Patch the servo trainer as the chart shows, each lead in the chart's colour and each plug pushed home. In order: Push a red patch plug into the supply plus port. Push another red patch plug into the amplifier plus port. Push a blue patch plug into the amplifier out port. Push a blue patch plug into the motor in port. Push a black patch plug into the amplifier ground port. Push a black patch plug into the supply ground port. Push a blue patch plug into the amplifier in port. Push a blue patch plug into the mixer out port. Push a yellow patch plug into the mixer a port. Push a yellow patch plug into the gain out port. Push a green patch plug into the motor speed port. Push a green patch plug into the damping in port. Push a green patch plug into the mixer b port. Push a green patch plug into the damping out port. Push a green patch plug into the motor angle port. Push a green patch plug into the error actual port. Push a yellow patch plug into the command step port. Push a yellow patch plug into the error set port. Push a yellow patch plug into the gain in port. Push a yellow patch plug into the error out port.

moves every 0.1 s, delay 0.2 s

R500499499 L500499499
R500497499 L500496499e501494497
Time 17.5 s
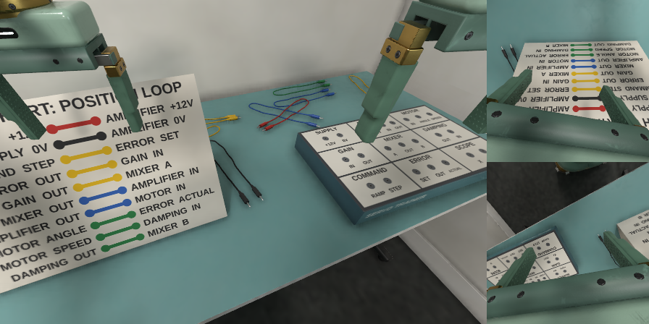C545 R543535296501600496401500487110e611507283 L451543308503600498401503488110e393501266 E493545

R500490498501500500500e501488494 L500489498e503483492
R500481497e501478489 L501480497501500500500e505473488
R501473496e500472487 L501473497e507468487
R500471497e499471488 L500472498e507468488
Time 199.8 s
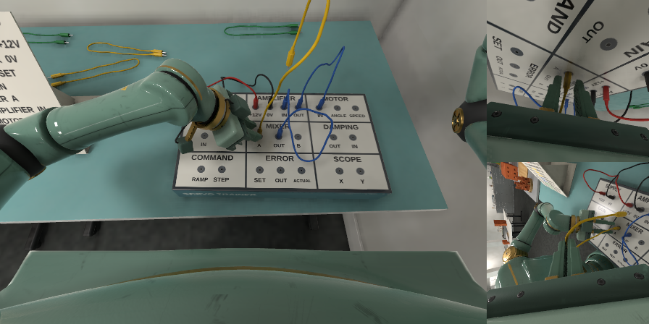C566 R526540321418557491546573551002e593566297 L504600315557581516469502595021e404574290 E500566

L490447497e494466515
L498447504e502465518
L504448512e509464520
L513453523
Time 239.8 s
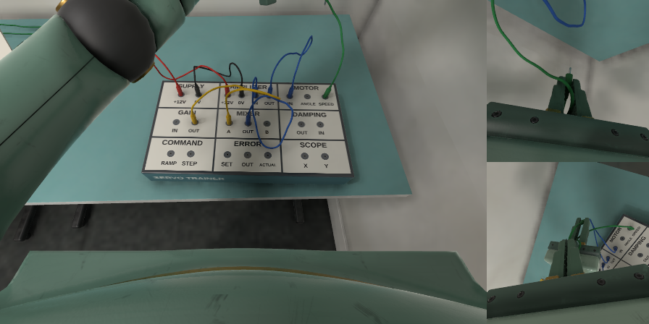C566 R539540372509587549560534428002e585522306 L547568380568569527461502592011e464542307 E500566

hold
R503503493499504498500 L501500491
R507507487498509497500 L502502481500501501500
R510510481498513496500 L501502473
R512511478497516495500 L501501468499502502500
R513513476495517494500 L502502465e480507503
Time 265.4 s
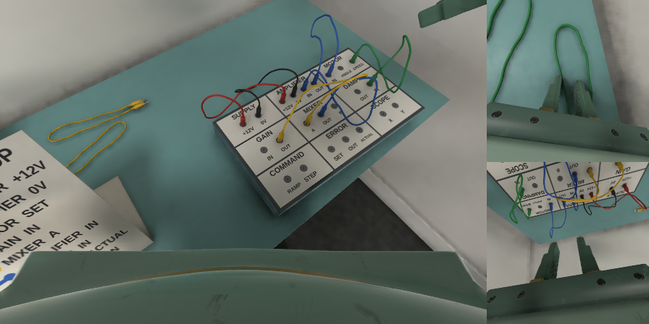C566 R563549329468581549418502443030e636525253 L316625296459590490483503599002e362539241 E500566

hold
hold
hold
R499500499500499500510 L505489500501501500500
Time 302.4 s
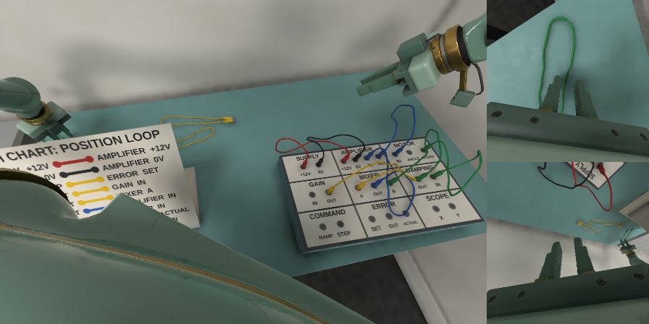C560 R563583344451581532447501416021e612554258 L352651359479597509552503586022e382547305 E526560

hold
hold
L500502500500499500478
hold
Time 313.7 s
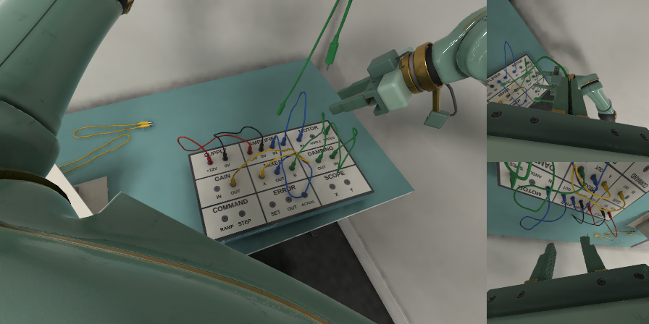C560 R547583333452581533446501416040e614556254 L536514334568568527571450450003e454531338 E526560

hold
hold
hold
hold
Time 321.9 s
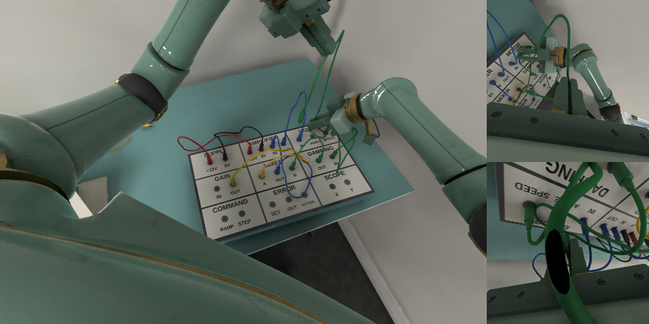C560 R547627355452581532446501416011e590574266 L541561344572569496557438447003e453574328 E526560

R501509498
R501505498
R501502498
hold
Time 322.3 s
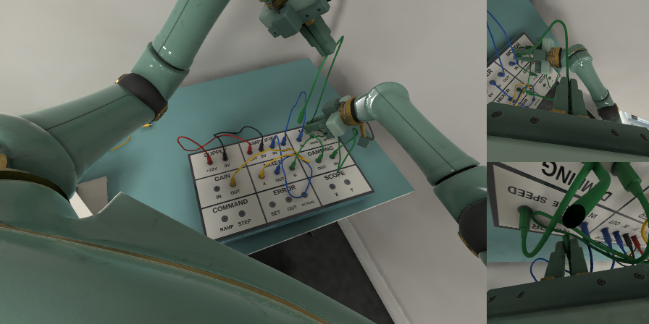C560 R547630355452581533445501416011e589575265 L541561344572569496557438447003e453574328 E526560

hold
hold
R498500501
R495500502
R494500503
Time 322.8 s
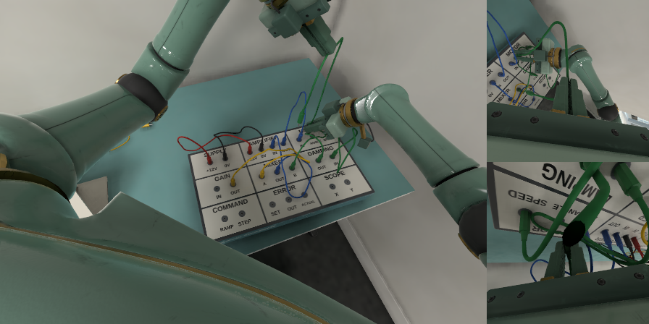C560 R546630355452581532446501416011e589575266 L541561344572569496557438447003e453574328 E526560

R495500503
hold
hold
hold
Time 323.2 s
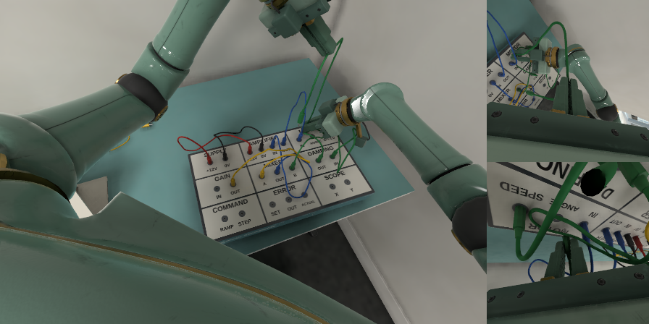C560 R545631356452581533445501416011e587575267 L541561344572569496557438447003e453574328 E526560

R505499498
R511500496
R513500493
R513500491
R511500492
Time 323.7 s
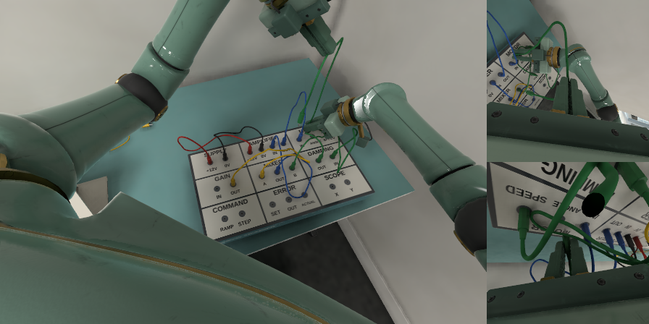C560 R548631355452581533445501416011e589575265 L541561344572569496557438447003e453574328 E526560

R508500494
R503499498
R499499501
hold
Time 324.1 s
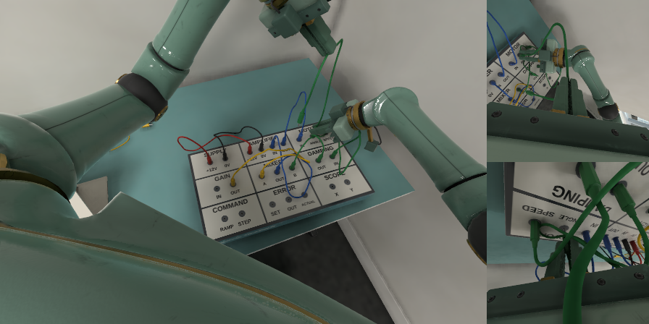C560 R552631352452581533445501416011e592576263 L541561344572569496557438447003e453574328 E526560

hold
hold
R500500500501500502500
R500500500502500503500
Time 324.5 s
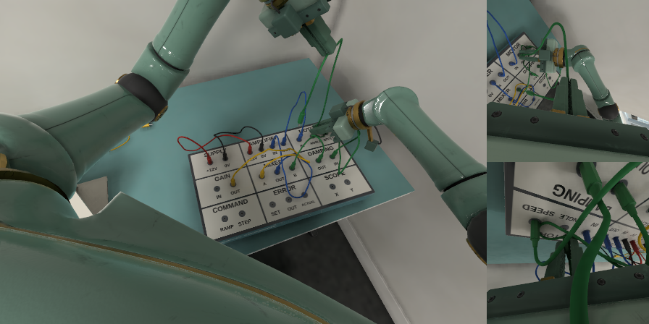C560 R551631353452581533445501416011e592576263 L541561344572569496557438447003e453574328 E526560

R500502500502500503500
R501503499
R500507499
R500510499
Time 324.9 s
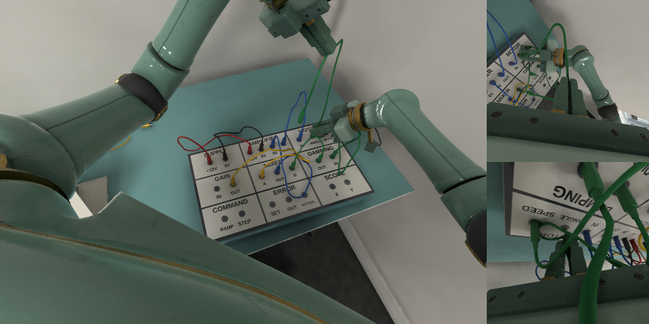C560 R551631353449579534446501416011e592577262 L541561344572569496557438447003e453574328 E526560

R499511499
R499510499
hold
hold
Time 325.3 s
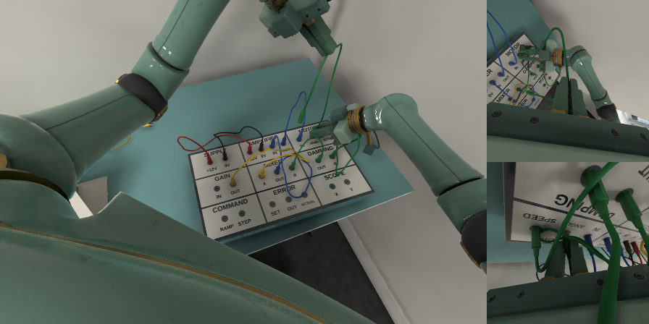C560 R552633353449579535445502416011e591578263 L541561344572569497557438447003e453574328 E526560

hold
hold
R499503499499500499514
R499502499499500499510
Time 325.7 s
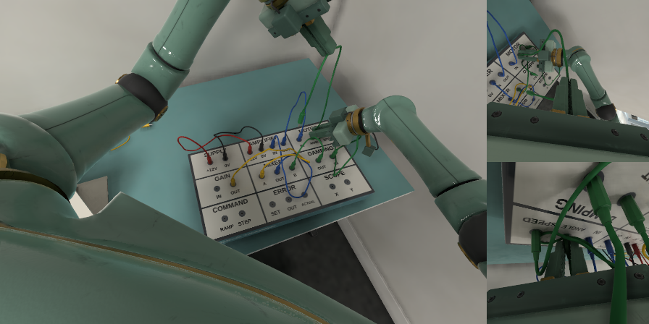C560 R552634353449579535445502416011e590578263 L541561344572569496557438447003e453574328 E526560

R499500500500500500500
hold
hold
hold
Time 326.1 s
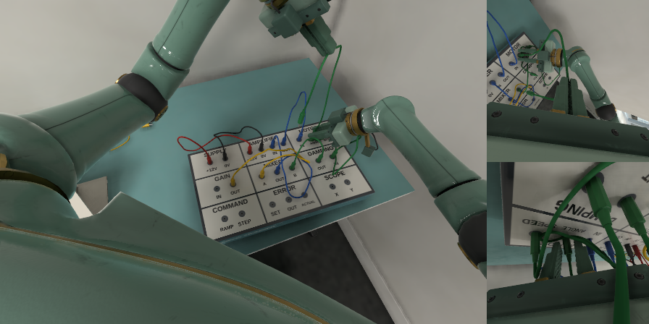C560 R552635352449579535445502416020e590578262 L541561344572569496557438447003e453574328 E526560

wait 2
R506489496
R514477491e523491491
R521463487
R521453485
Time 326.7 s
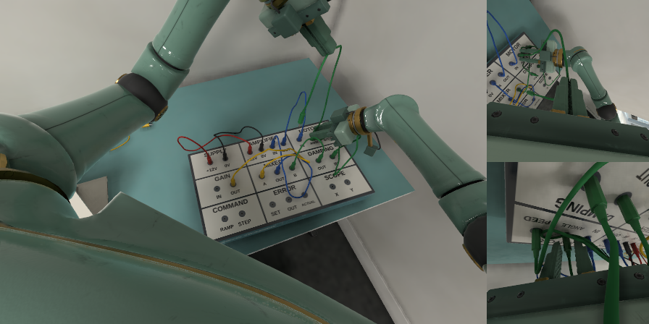C560 R554630351450579535445502416021e595577260 L541561344572569496557438447003e453574328 E526560

R515445488
R506444490499499500500
R496447486
R488451479499499499500
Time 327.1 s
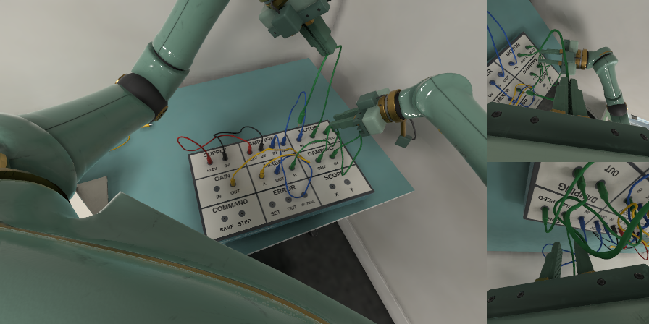C560 R560607345450579534445502416021e606569255 L541561344572569496557438447003e453574328 E526560

R479456470
R473461466499499499500
R472467467498499499500
R473473474
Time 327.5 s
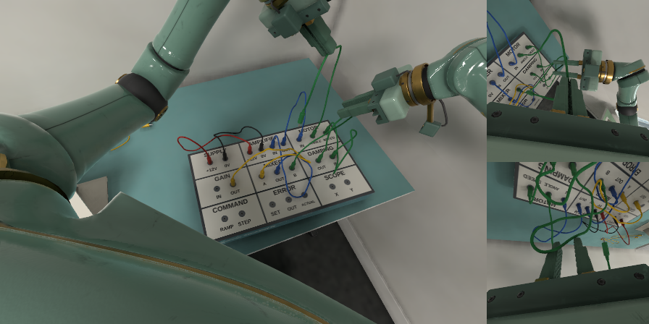C560 R553591335451580534446502416021e614561251 L541561344572569496557438447003e453574328 E526560

R475483486
R478492497499499500500
R486497501
hold
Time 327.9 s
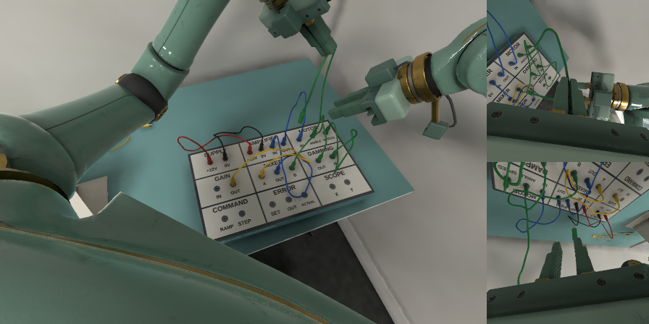C560 R543584329452581533446501416021e614557253 L541561344572569496557438447003e453574328 E526560

hold
hold
hold
R492511502499500499519
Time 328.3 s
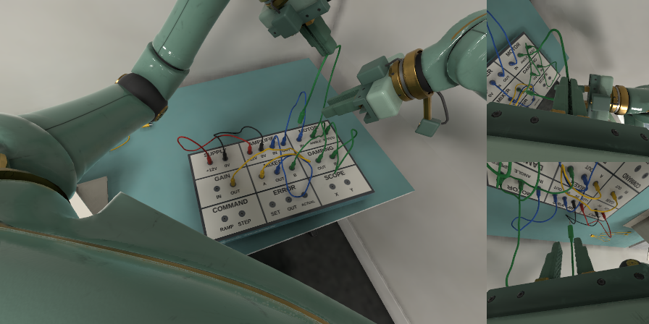C560 R541583329451581532446501416021e614556254 L541561344572569496557438447003e453574328 E526560

R485523505498500499500
R481528507497500499500
R482525508497500499500
R485517508
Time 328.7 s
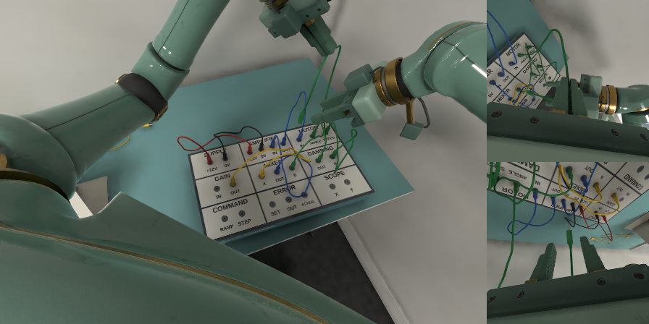C560 R536592331452583529446499416040e610560257 L541561344572569496558438447003e453574328 E526560

R488509507500500499500
R493503504
hold
hold
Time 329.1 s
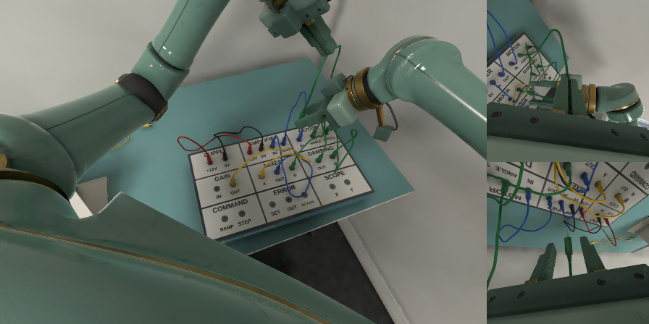C560 R531596334453584528447499416040e605562261 L541561344572569496557438447003e453574328 E526560

hold
R500500499500500500460
hold
hold
hold
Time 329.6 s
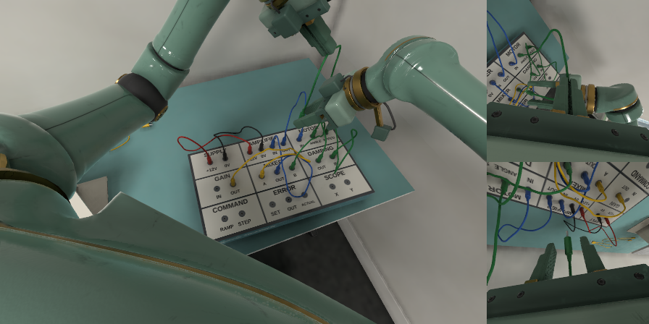C560 R531596334453584529446499416019e605562261 L541561344572569496557438447003e453574328 E526560

hold
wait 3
R503500488 L497508489498501503500
R506500475501500501500 L494518478495501507500
R509502462502501502500 L490528467493502510500
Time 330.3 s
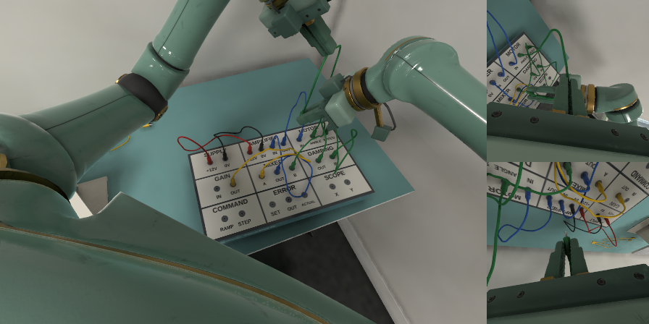C560 R532596331453584529446499416011e606562260 L540564341570571495559438448003e452574328 E526560

R511504455502500502500 L487533461492503513500
R510509452502500502500 L488537457491503514500e491508496
R509514455 L490539458491503514500e495509494
R508522462501500501500 L493542463491504514500e499511493
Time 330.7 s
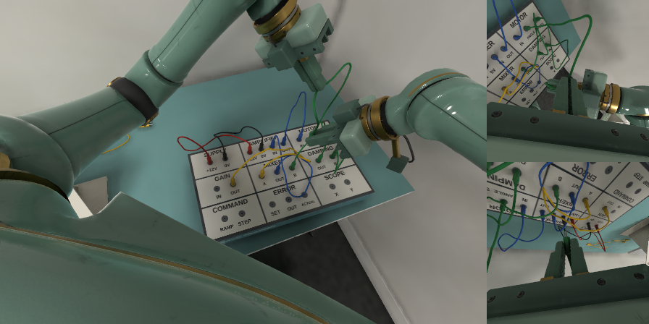C560 R536599313451581532446501416011e616565245 L536578325556581484568444453003e447577327 E526560

R506528471501500501500 L494546471492504513500
R503533483501500501500 L492550484493504512500
R500536493 L488552495494504512500
R499537498 L489549500494504512500
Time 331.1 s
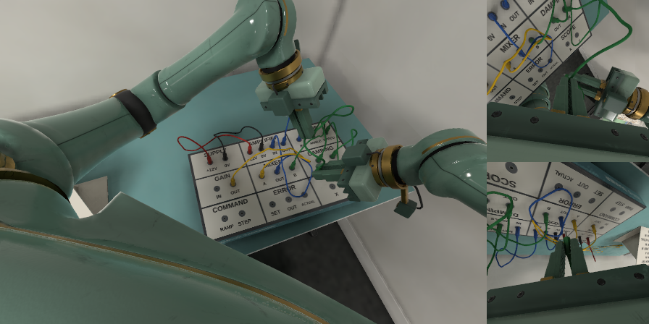C560 R538609303450580533446501416011e619572232 L533595316541587473574451454003e446583323 E526560

R499535499 L492544500495503510500e505511491
R501528500 L496533500496503508500e507509492
R501520500501500500500 L497524500497502506500
R501510500 L498512500499501504500
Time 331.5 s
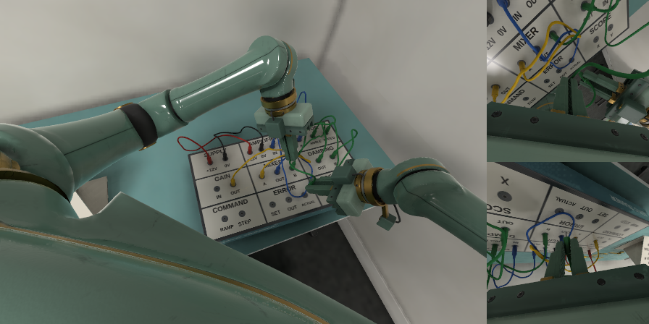C560 R538624302450580533446501416011e616578229 L530613316526590464579459454003e447587320 E526560

hold
hold
hold
hold
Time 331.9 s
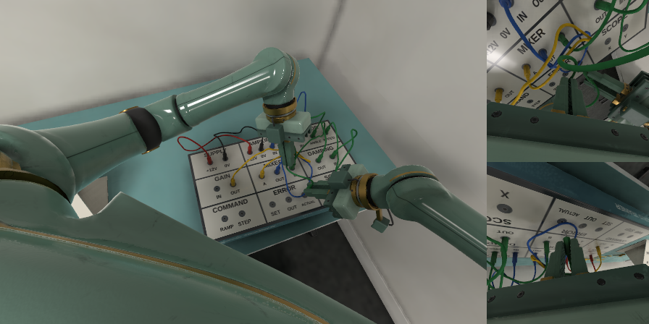C560 R538626303450580534446502416011e616579228 L529616316523590463580461454003e449587319 E526560

hold
hold
hold
hold
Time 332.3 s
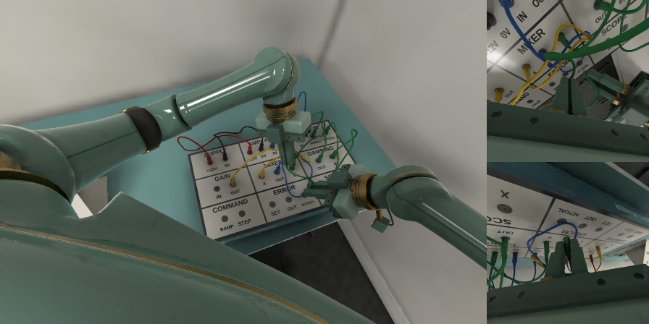C560 R538626303450580534446502416011e616579228 L529616316523590463580461454003e449587319 E526560

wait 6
R501502494
R502505489
R500509490
R498511495
R496508503
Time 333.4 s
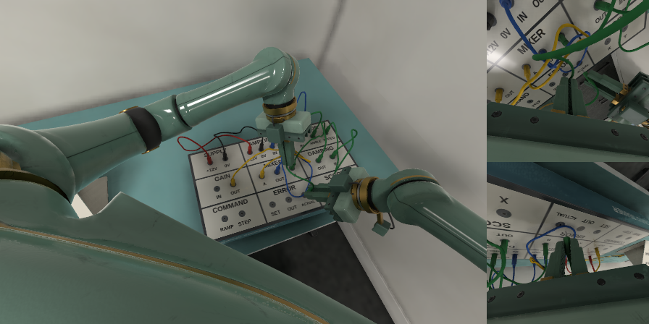C560 R539628300450580534446502416011e616580225 L529616316523590463580461454003e448587319 E526560

R496502510
R496499515
R496499517
R496500516
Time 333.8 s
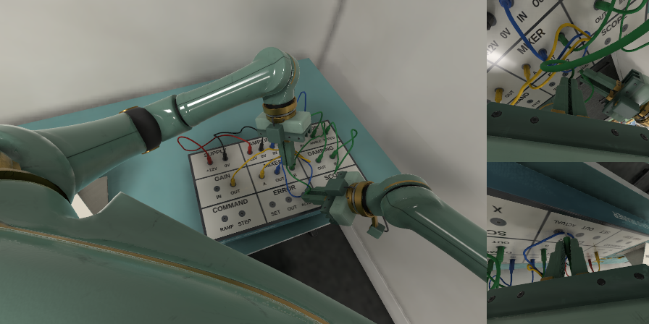C560 R537631303450580534446502416011e614582228 L529616316523590463580461454003e449587319 E526560

R498499512
R505499499
R512499486
R510499485
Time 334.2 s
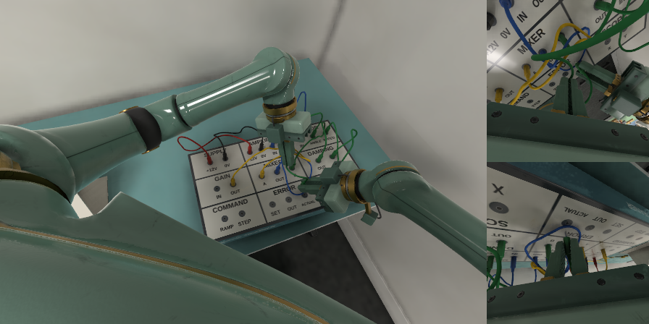C560 R537630308450580534446502416011e613582231 L529616316523590463580461454003e449587319 E526560

hold
hold
hold
hold
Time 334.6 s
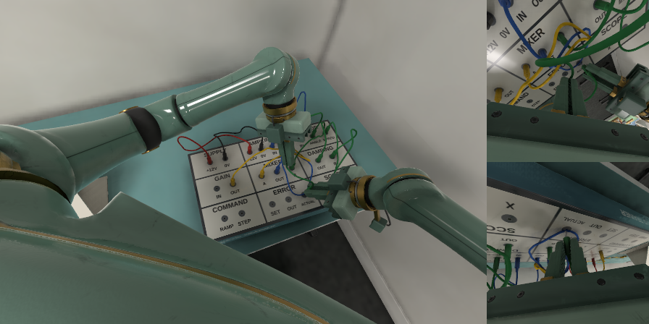C560 R540630303450580534446502416011e615581227 L529616316523590463580461454003e448587319 E526560

hold
R499498499
R498496496
R496497491
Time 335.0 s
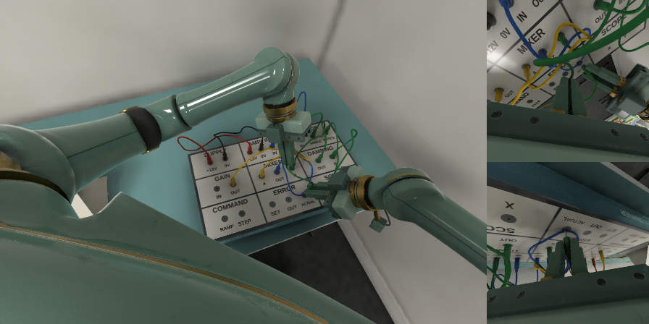C560 R540630303450580534446502416011e615581227 L529616316523590463580461454003e448587319 E526560

R495500487
R495504489
R496506494
R498504498
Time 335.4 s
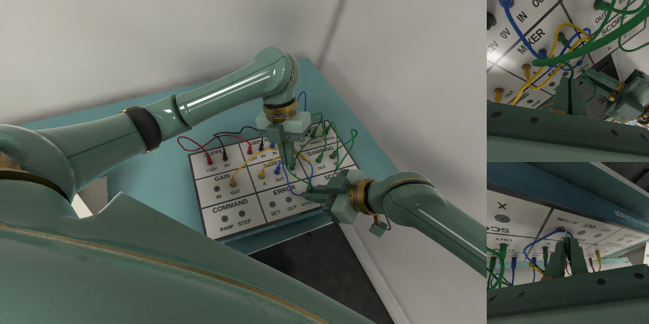C560 R538630299450580534446502416011e616581225 L529616316523590463580461454003e449587319 E526560

hold
hold
R500500501
R500501503
R499501506
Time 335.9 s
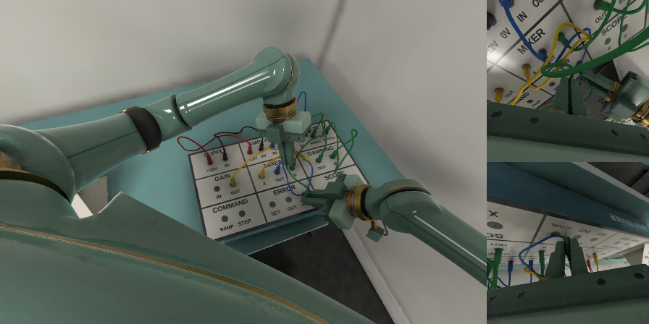C560 R537631299450580534446502416011e615582225 L529616316523590463580461454003e449587319 E526560

R498501510
R497501513 L500500500
R496501513
R496501513
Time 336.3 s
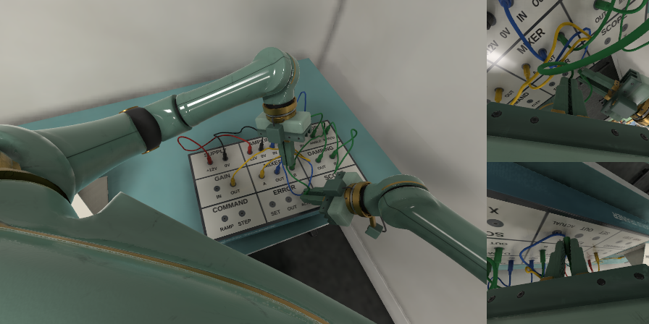C560 R537631302450580534446501416011e614582228 L529616316523590464580461454003e449587320 E526560

R496501512
R498501510
R499500508
R504499500
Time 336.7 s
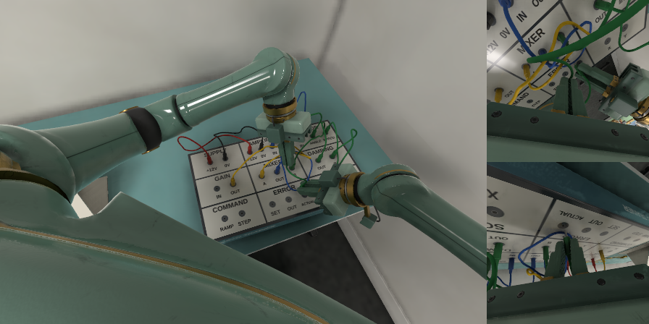C560 R536631307450580533446501416011e612583232 L529616316523590463580461454003e449587319 E526560

R508498492
R510497488
R508496489
R504498493
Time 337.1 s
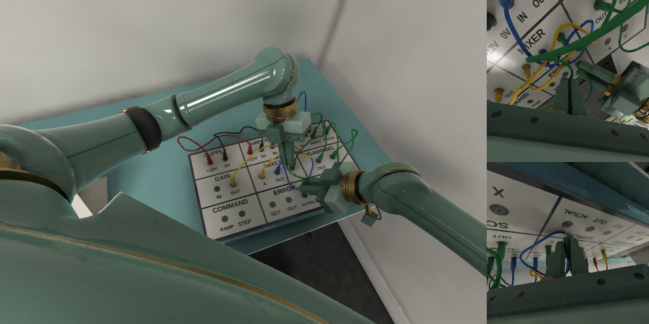C560 R538631305450580534446502416011e614581229 L529616316523590463580461454003e448587319 E526560

R501499497
hold
hold
R499501500
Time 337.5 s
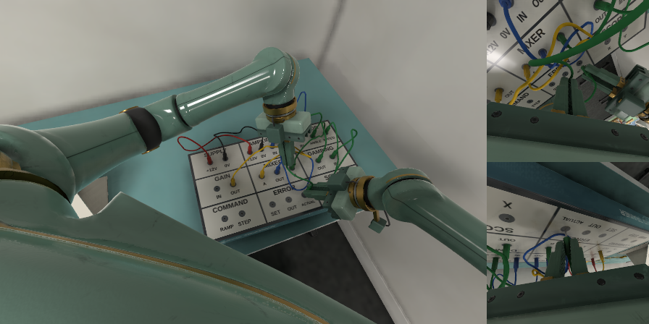C560 R539630303450580534446502416011e615581227 L529616316523590463580461454003e449587319 E526560

R499502499
R499504499
R500506498
R500508499
R500510498
